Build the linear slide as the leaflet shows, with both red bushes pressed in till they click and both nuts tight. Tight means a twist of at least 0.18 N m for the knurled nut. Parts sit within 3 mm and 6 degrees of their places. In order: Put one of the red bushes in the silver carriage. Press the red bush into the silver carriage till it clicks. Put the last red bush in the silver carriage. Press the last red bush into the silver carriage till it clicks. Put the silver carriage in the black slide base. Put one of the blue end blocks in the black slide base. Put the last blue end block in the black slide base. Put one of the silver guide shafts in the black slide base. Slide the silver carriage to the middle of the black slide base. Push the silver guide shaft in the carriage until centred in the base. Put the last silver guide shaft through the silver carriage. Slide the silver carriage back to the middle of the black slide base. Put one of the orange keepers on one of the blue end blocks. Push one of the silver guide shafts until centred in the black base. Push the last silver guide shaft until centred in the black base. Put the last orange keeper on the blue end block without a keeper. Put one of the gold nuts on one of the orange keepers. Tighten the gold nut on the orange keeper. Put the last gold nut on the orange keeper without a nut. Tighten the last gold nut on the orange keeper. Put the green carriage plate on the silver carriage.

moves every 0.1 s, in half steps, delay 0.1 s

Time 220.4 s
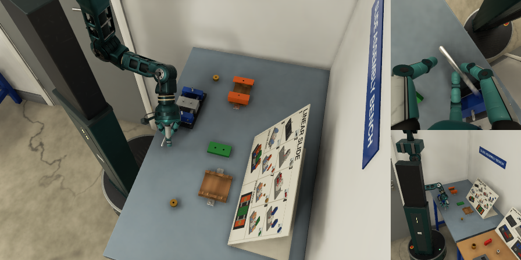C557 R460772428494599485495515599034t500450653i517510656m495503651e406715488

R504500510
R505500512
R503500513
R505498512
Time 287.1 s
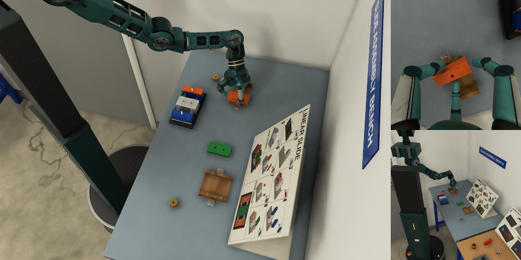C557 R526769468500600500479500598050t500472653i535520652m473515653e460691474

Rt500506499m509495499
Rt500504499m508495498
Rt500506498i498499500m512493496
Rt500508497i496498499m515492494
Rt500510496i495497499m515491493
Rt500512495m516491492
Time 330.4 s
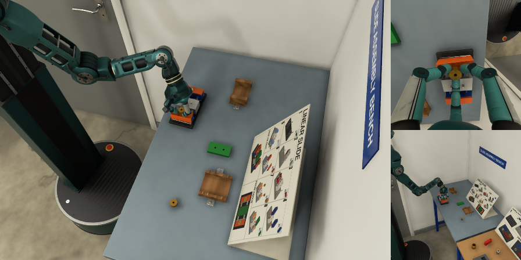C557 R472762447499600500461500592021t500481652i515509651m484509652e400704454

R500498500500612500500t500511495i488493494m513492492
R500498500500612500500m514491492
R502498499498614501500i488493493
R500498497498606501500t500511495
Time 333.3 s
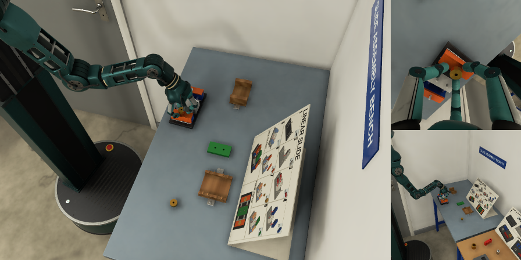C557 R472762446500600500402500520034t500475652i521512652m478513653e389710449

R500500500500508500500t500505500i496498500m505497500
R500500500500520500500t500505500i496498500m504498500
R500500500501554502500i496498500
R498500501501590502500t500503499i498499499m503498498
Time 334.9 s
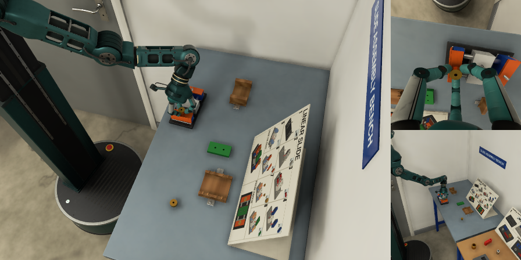C557 R472762447499600500566501575020t500482652i516509651m484509652e421686455

Rt500506497i494497497m508495496
R499498498500498500500t500502499i498499499m503498499
R499500498500488500500t500499500i500500499m499500500
R498500501502450499500t500499500i501500500
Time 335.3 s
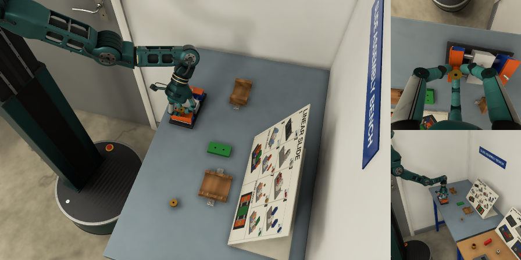C557 R472762447499600500565501576022t500481652i517510651m483510652e420687455

R498500501502410499500t500498500i501501500m499501500
R497500500500388500500t500498500i502501500m498501500
R498500501499384498500t500497500i503502500m497502500
R500500500499384498500i502501500
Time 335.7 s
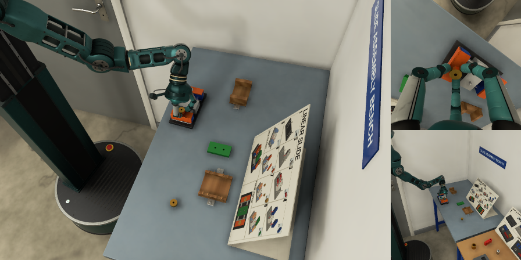C557 R472762447499600501517499598026t500479652i518510651m482511652e410696456

R500500500499384498500
R499500498500384500500t500499500i501501501
R497500500500386500500t500499500i502501501m499501500
R499500498502386499500t500499500
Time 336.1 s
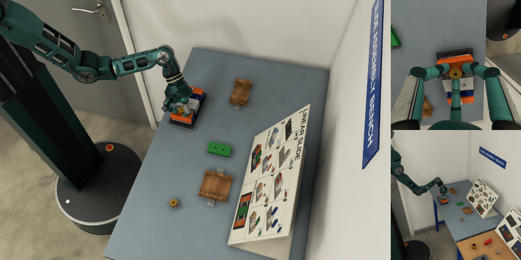C557 R472762447499600500431499572031t500476652i520512652m479512652e393707452

R499500498500392497500t500499500
R502500499500430497500
hold
hold
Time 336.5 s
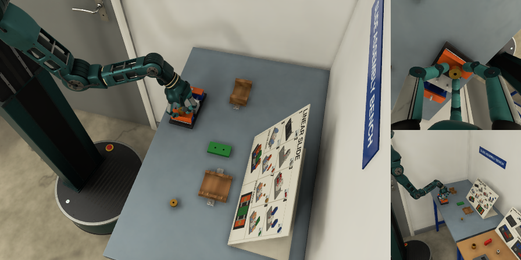C557 R472762447500600499402500520033t500475652i521512652m478512652e389710449

R500502500500500500500
hold
Rt500502500i498499500m502499500
R499500498500502500500t500504500i496498500m504498500
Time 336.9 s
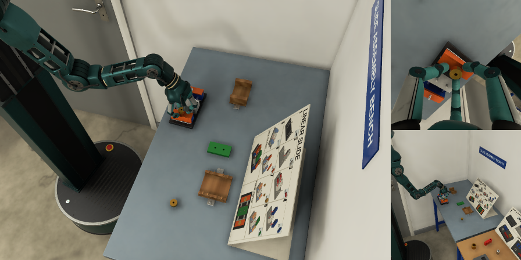C557 R472762447500600499402501519033t500475652i521512652m478512652e388710449

R499500498500504500500t500504500
R500500500501508502500t500504500i496498500m504498500
R501500502501520502500t500504500i496498500m504498500
R498500501500554500500t500502499i497498498m503498498
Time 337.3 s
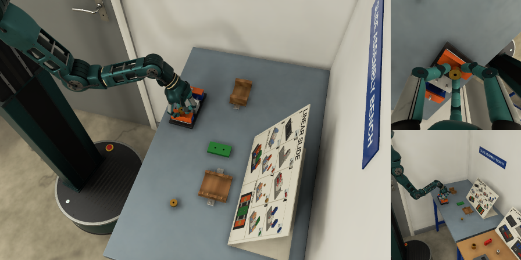C557 R472762446500600500403500524024t500479652i517510652m482510652e389709450

R498500501500590500500t500506497i492496496m508495496
R498500501500608500500t500509495i489494493m512493493
R500500500498612501500t500511495i489494494
R500500500498614501500t500512495i488493494m513492493
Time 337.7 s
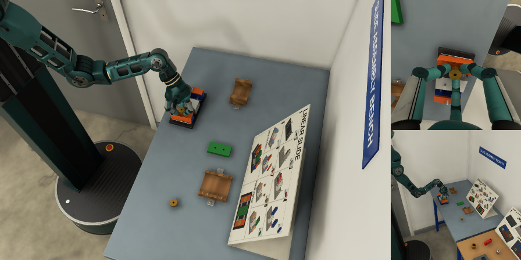C557 R472762447500600500435500576021t500480652i515509651m484509652e396706454

R502498499500614500500t500512495i488493494
R502498499500612500500m514492493
R502498499500612500500
R500498500498614501500
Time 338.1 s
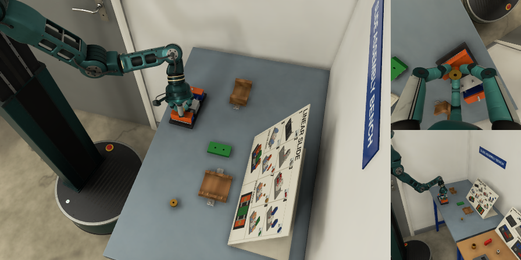C557 R472762447500600500511500599021t500480652i515509651m484509652e410696456

R499498498498606501500
R499498498501568502500
hold
R497498497500504500500
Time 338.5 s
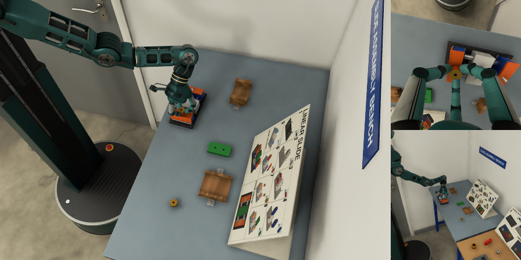C557 R472762447500600500566500576021t500481652i515509651m484509652e420686454

hold
Ri487492493m514491492
R499500498
hold
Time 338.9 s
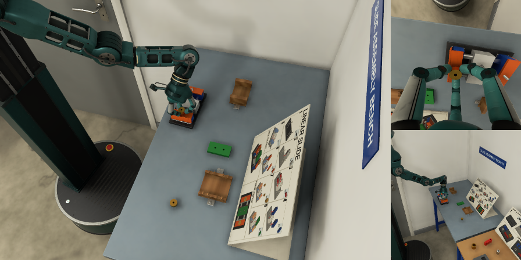C557 R472762447500600500566500575021t500481652i515509651m484510652e420686455

hold
hold
R499498498500496500500t500509496i489493494m512492493
R499498498500486500500t500504499i495497498m505497498
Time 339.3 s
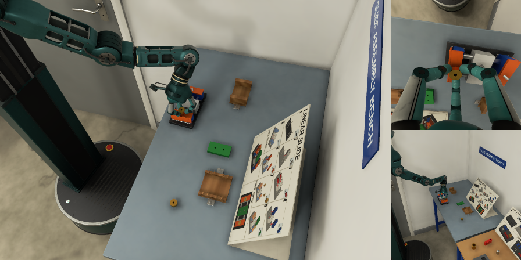C557 R472762447500600500565501576021t500481652i515509651m484509652e420686455

R499500498500450500500t500499500i501500500m499500500
R499500498502410499500
R499500498502388499500t500499500i501501500m498501500
R499500498500384500500t500498500i502501500m498501500
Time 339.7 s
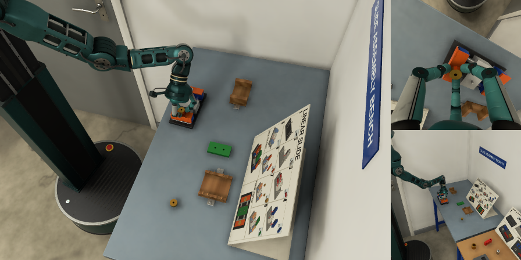C557 R472762447500600501517499598024t500479652i517510652m482510652e410696456

R500500500499384498500t500497500i502501500m498501500
R498500501499384498500m498501500
R498500501499384498500i502501500m498501500
R500500500500384497500t500499500i502501500m498501500
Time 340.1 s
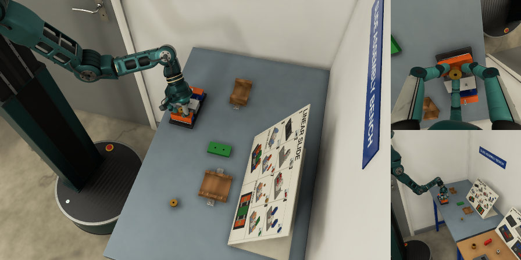C557 R472762447499600500439500579029t500477652i519511652m480512652e396706454

R499500498502384499500t500499500i502501500
R499500498502392499500t500499500i502501500
R502500499500432497500t500499500
R502502499500474497500
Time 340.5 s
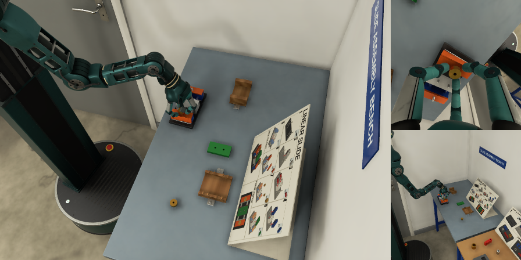C557 R472762446500600499402500521033t500476652i521512652m479512652e389710450

hold
hold
hold
hold
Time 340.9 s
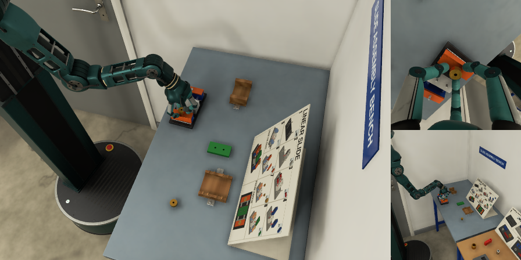C557 R472762446501600499402501520033t500475652i522512652m478512652e388710449

Rt500504500i497498500m504498500
R500500500501504502500
R501500502501508502500
R501498502500518500500t500504500i497498500m504498500
R498500501498554501500t500504500i497498500
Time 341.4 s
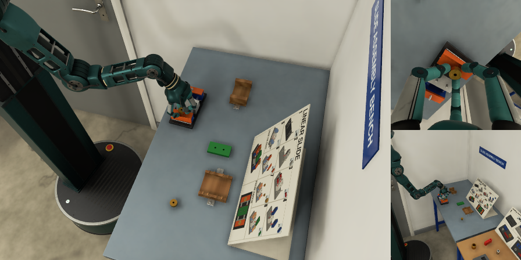C557 R472762447500600500403500524026t500479652i519511652m482510652e389709450

R498500501500590500500t500501500
R500500500500608500500t500503499i497499499m504498498
R500500500500612500500t500508496i492495496m509495495
R500500500498614501500t500513493i486492492m515491491
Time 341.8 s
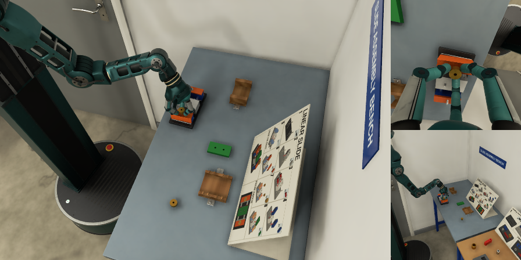C557 R472762447500600500428500569023t500479653i517510652m483510653e393707452

R500500500498614501500
R500498500498614501500
R500498500500612500500t500512495
R500498500500614500500
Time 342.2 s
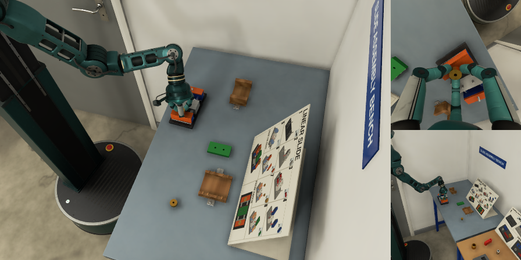C557 R472762447500600500511500599020t500481651i515509651m484509651e410696456

R499498498500606500500m514491492
R499496498500568503500
hold
hold
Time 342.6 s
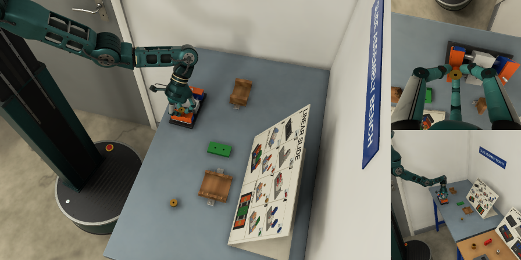C557 R472762447499600500566501575020t500481652i515509651m484509651e421686455

Rt500509496i490494495m512492494
Rt500506498i494496498m507495497
R499498498500498500500t500502499i498499499m503498499
R499500498500488500500t500499500i500500499m500500499
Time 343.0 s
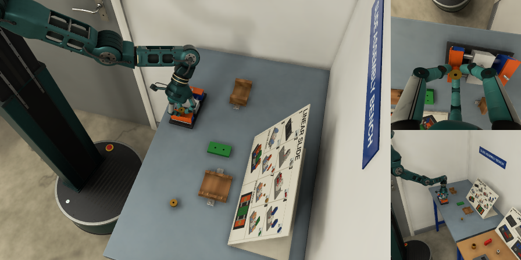C557 R472762447499600500566501575021t500481652i516509652m484509652e421686455

R499500498502450499500i501500499m499500499
R500500500502410499500t500498500i501501500m499501500
R497500500499388498500t500498500i501501500m498501500
R497500500499384498500t500497500i502501500m498501500
